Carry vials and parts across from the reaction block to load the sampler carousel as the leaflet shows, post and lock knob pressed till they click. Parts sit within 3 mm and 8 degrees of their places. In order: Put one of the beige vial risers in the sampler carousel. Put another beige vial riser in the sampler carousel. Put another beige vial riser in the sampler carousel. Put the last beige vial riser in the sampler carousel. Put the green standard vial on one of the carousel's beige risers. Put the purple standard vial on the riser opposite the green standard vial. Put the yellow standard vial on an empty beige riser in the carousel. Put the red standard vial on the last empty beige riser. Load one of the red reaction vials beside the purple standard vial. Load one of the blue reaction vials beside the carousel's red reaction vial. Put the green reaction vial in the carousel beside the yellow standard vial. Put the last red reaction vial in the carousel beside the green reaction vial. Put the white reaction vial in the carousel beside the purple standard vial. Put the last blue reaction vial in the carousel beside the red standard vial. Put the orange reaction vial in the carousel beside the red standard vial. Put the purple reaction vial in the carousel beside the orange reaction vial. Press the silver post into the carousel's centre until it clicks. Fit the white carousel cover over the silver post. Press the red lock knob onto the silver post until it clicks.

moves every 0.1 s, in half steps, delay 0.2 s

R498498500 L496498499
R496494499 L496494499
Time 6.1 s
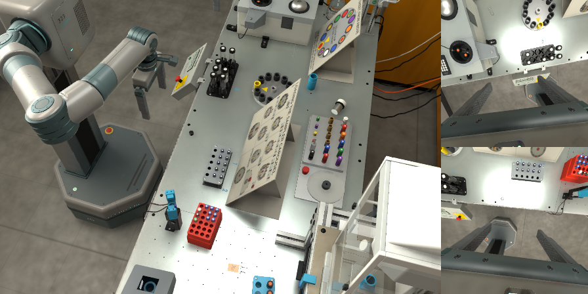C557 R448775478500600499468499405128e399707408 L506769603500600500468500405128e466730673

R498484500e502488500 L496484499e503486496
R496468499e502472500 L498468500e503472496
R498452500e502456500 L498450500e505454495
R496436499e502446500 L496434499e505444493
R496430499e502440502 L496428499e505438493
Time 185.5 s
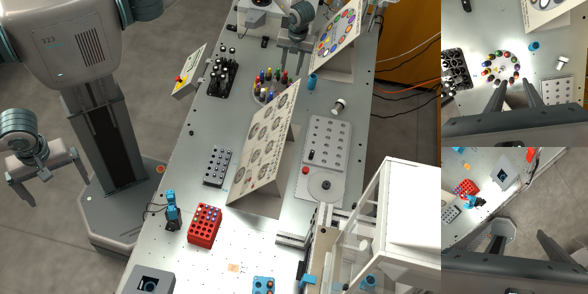C557 R401741376499600500410499457128e317674362 L572797531499600501596501472046e517713596

L591486379e602468373
L584492372500500498500
L569496364
L551500360
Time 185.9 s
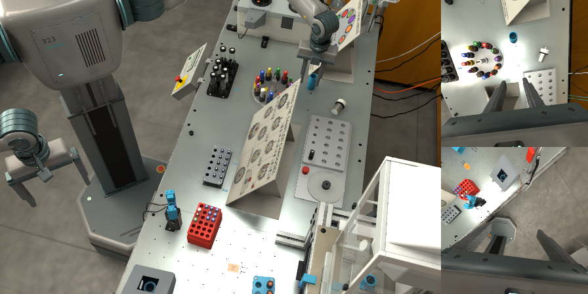C557 R400741376499600500410499457128e316674362 L587794513498600501596502472046e533710579

L536506356
L524512354
L516516351e552476352
L511520348e543482348
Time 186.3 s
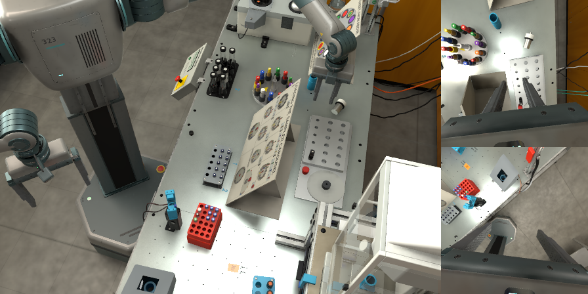C557 R401741376499600500410499457128e316674362 L596795491499600501596502472046e545704558

L505526347e533488345
L498532350e525498346
L494538350e516506341
L492546352
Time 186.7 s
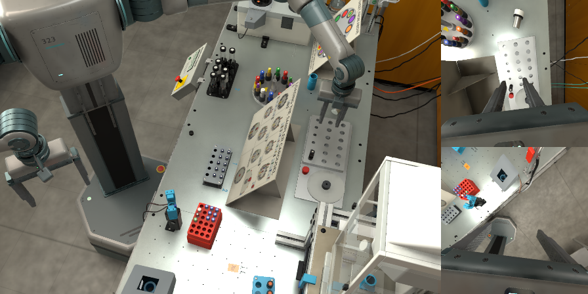C557 R400741376499600500410499457128e316673362 L598799468499600501596502472046e552701536

L491554358
L490566365
L492584384
L495600406
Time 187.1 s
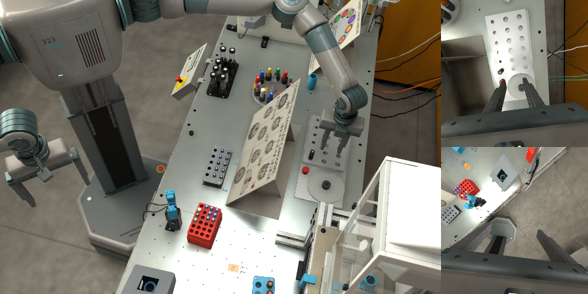C557 R400741376499600500410499457128e316673362 L597806445499600502596502472046e554703512

L495602435
L495592461
L494568483
L495546495
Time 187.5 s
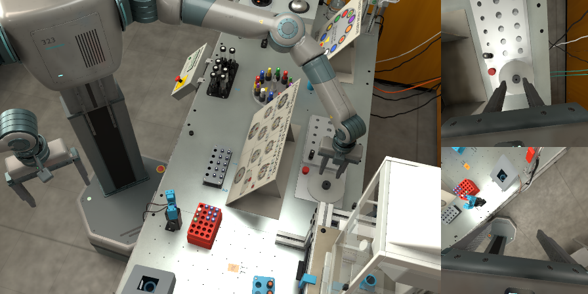C557 R400741376499600500410499457128e316673362 L597819432498600502596502472046e550713492

L496524501
hold
hold
hold
